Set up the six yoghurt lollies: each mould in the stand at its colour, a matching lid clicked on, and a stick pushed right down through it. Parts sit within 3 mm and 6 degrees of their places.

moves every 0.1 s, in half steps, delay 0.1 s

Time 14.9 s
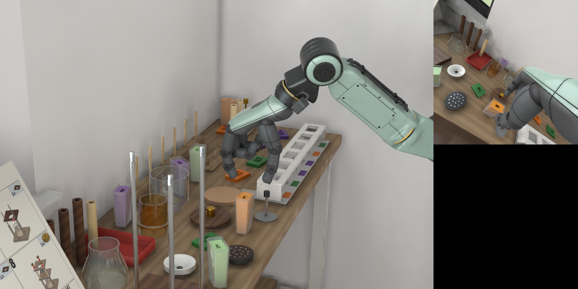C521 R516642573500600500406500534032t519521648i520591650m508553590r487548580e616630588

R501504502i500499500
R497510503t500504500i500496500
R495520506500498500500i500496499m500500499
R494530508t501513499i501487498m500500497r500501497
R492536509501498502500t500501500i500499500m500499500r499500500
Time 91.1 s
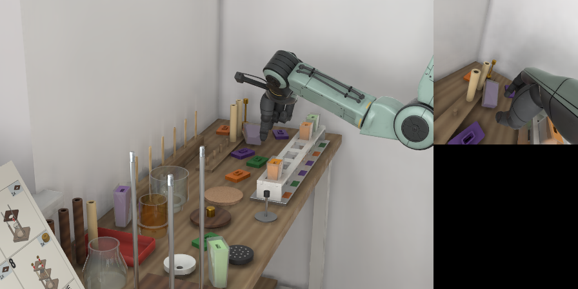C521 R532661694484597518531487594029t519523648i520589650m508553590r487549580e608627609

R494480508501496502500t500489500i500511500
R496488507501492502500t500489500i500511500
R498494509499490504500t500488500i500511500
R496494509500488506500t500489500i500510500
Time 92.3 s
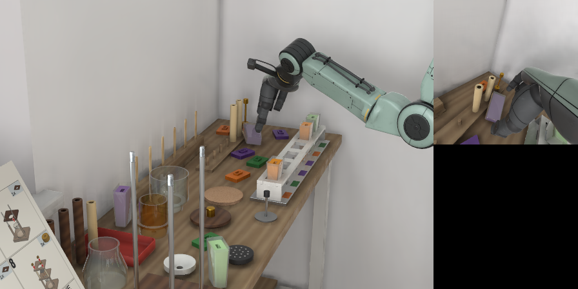C521 R527656702470595511506490599063t519500649i519611650m508553590r487549580e611627612

R496504509502488506500
R496504509502490506500
R496508507501494504500
R495516510
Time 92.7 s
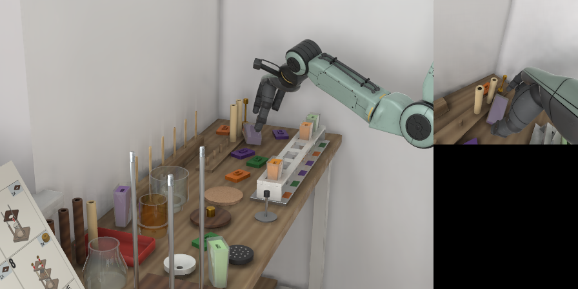C521 R526656704466594510499489599063t519500649i519611650m508553590r487549580e613628612

R493520510
R495522506500500500500
R499516502
hold
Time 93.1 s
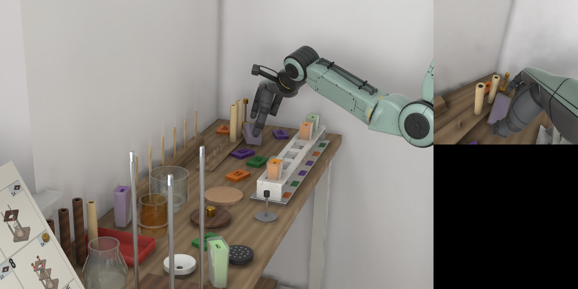C521 R525661705466593509498489599063t519500649i519611650m508553590r487549580e612627613

R500500500
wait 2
R499502498
R499506498
R499508498
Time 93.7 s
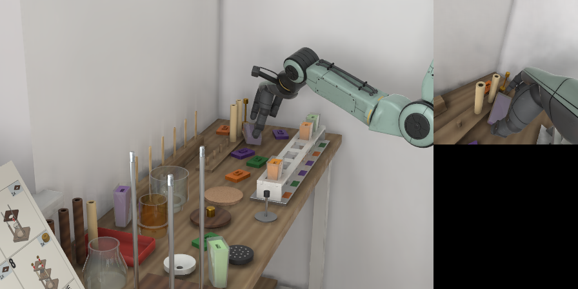C521 R525662705466593510498489599063t519500649i519611650m508553590r487549580e612627613

R499510498
R501510498
R502510499
R500508500
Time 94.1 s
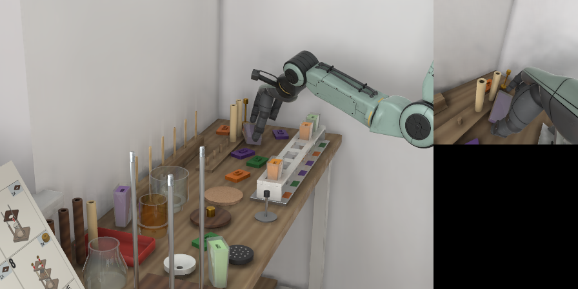C521 R525663705466593510498489599063t519500649i519611650m508553590r487549580e613627612

R500508500
R500510500
R500510500
R500510500
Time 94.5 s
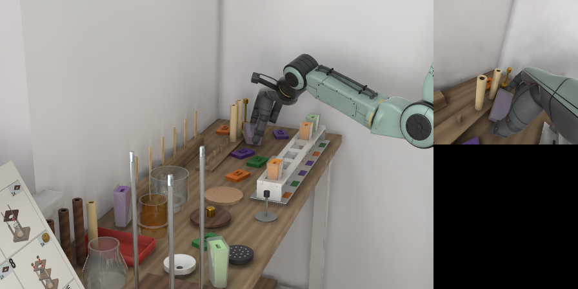C521 R525666705466593509498489599063t519500649i519611650m508553590r487549580e613628612

R502510499
R502506499
R500502500
hold
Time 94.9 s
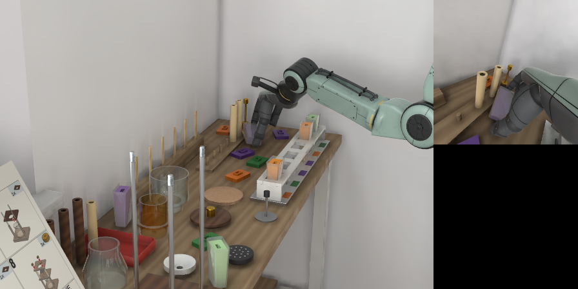C521 R525668705466593509498489599063t519500649i519611650m508553590r487549580e613628612

hold
Rt500503500i500497500
Rt500506500i500494500
Ri500494500
Rt500505500i500494500
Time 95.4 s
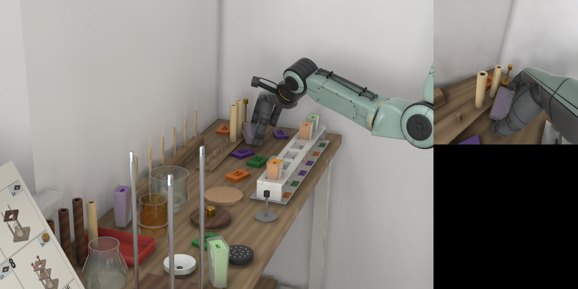C521 R525668705466593510498489599057t519504649i520607650m508553590r487549580e613628612

Rt500505500i500494500
Rt500505500i500494500
Rt500505500i500494500
Rt500503500i500497500m500500499
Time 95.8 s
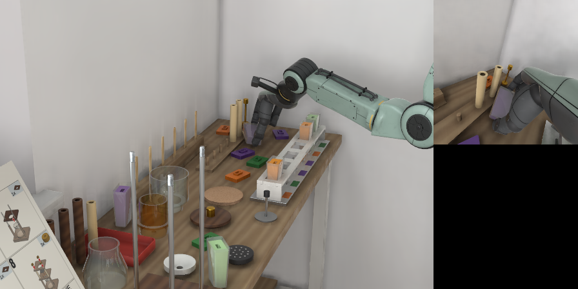C521 R525668705466593509498489599050t519508649i519601650m508553590r487549580e613628612

Rt500505500i500495500m500500496r500500497
Rr500500496
Rt500507500i500494500m500500496
Ri501494500m500500496r500500497
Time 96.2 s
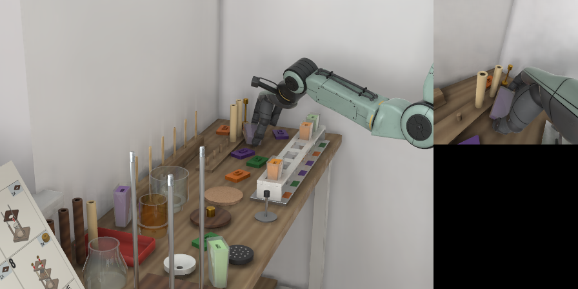C521 R525668705466593509498489599049t519509648i519600650m508553586r487549576e613628612

Rm500500496r500500497
hold
Rm500500497r500501497
hold
R505498494500502500500
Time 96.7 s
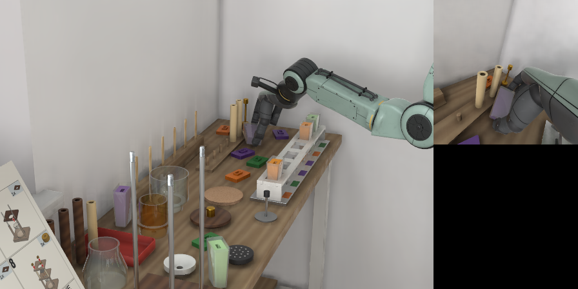C521 R525668705466593509498489599048t519509648i520600650m508553581r487549572e613628612

R511498487500506500500
R511496482500508500500
R511496482500508500500
R511498487500506500500
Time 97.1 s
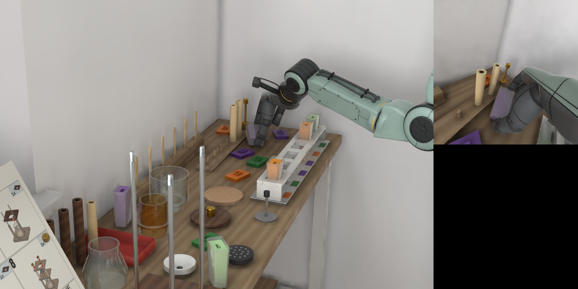C521 R527667702466593511502489599048t519509648i520600650m508553580r487550572e615628610

R509500487498506501500
R505498490498508501500
R504498493498510501500
R505500494498510501500
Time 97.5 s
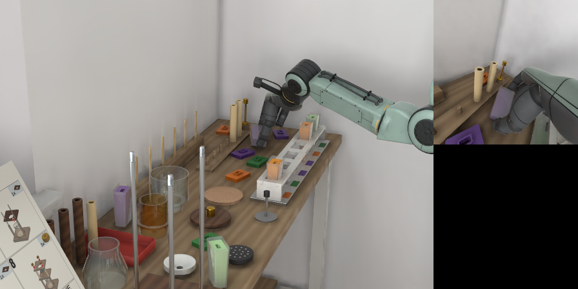C521 R529667699466593512508490599048t519509648i520600650m508553580r487550572e616629608

R505500494499508498500
R504500493499508498500
R504498493498510501500
R505500490498510501500
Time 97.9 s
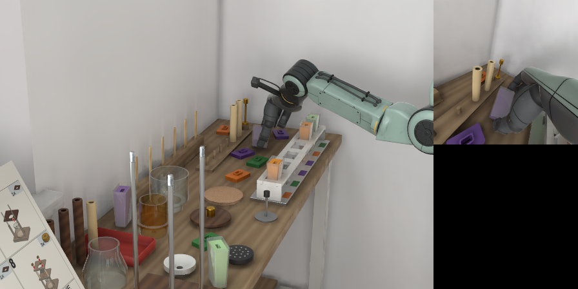C521 R530667698467594514515491598048t519509648i520600650m508553580r487550572e616629607

R505500490498508501500
R504500493498508501500
R504500493498510499500t502506500i500495500
R506500492499510498500
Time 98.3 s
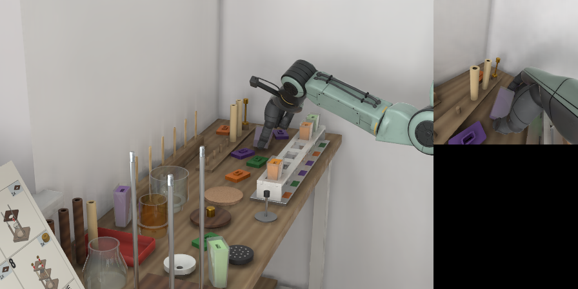C521 R531667696468594515522492597048t519509648i520600650m508553580r487550572e616629607

R506500492500510500500
R504498493498508501500
R504498493498508501500
R504500493498508501500
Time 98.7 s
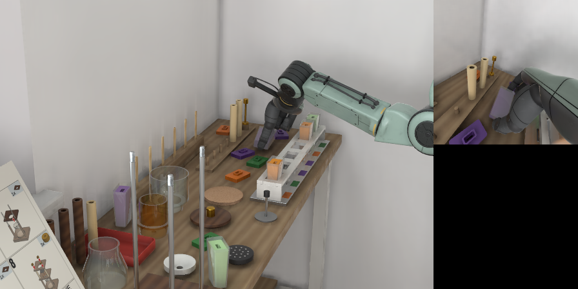C521 R532667695469594516530493595048t520509649i519600650m508553580r487550572e615629606

R504500493498508499500
hold
hold
R502500499t499506500
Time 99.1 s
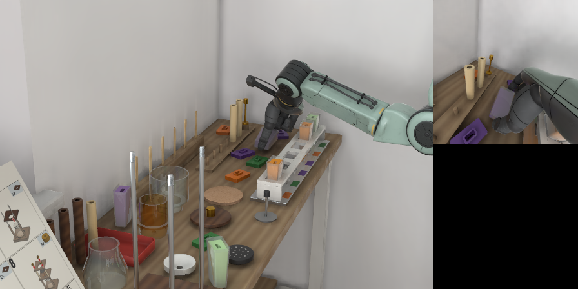C521 R533667693470594517534494594048t520509649i519600650m508553580r487550572e614629606

hold
R500500500
hold
R500504500
